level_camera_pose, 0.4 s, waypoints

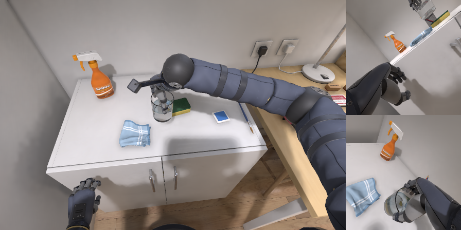R -44 434 414, -1 100 0, -40 0 92, 70, tips 16 5 125, 21 88 126, 3 91 126, -12 88 122, -27 88 109. L -267 649 180, -9 83 55, 14 56 -82, 31, tips 15 -24 124, 21 -70 125, 4 -70 125, -13 -70 121, -28 -72 109. Camera 1344, 0 77 63, 100 0 0
R489608354499600500460500592070t500500500i500500500m500500500r500500500l500500500 L433662295491583555514556418031t500500500i500500500m500500500r500500500l500500500

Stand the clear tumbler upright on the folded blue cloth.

R468612344499600499456500590055t500519499i499488500m500492500r500499500
